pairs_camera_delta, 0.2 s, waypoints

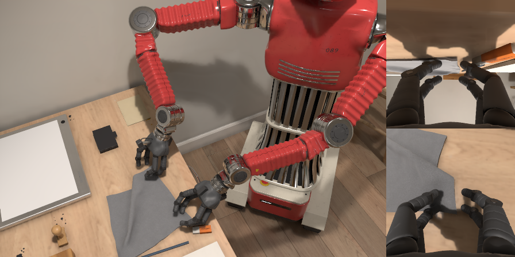R -164 142 1395, -38 79 49, -56 -61 56, 42, tips 18 -29 146, 18 29 147, -18 29 146, -18 -29 146. L -31 285 1262, -70 67 24, 43 67 -60, 34, tips 18 26 147, 18 -25 147, -18 -26 147, -18 26 147. Camera 1793, -4 -65 -76

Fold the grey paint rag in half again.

R: position x=+0 y=+2 z=+4 rotation rx=+0.1 ry=+0.0 rz=+0.0 grip=+1 thumb thumb_x=+0 thumb_y=+0 thumb_z=+0 index index_x=+0 index_y=+0 index_z=+0 middle middle_x=+0 middle_y=+1 middle_z=+0 ring ring_x=+0 ring_y=+0 ring_z=+0 | L: position x=+0 y=+3 z=+4 rotation rx=+0.1 ry=+0.1 rz=-0.1 grip=+1 thumb thumb_x=+0 thumb_y=+0 thumb_z=+0 index index_x=+0 index_y=-1 index_z=+0 middle middle_x=+0 middle_y=+0 middle_z=+0 ring ring_x=+0 ring_y=+1 ring_z=+0
